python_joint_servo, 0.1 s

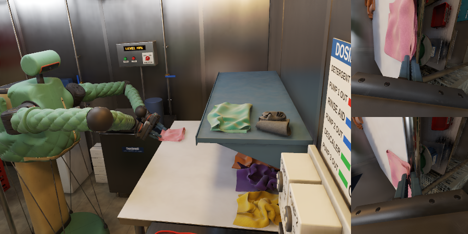R joints 97 10 -113 117 -154 77 19, 683 205 915, 79 26 -55, -52 -17 -84, 9. L joints 50 78 -68 135 19 -49 -21, 674 336 910, 83 -18 -53, -52 11 -85, 3. Torso joints 628. Base. Camera 1305 -1334 1646, -29 89 -34, 96 28 -8
right.servo_j([1.693, 0.178, -1.978, 2.049, -2.686, 1.337, 0.332])
right.gripper.move(0.009)
left.servo_j([0.877, 1.355, -1.191, 2.357, 0.333, -0.855, -0.373])
left.gripper.move(0.003)
torso.move(0.628)
base.move(0.000, 0.000, 0.000)

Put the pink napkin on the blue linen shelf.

right.servo_j([1.705, 0.177, -1.983, 2.046, -2.665, 1.324, 0.332])
right.gripper.move(0.016)
left.servo_j([0.884, 1.354, -1.188, 2.359, 0.342, -0.862, -0.380])
left.gripper.move(0.016)
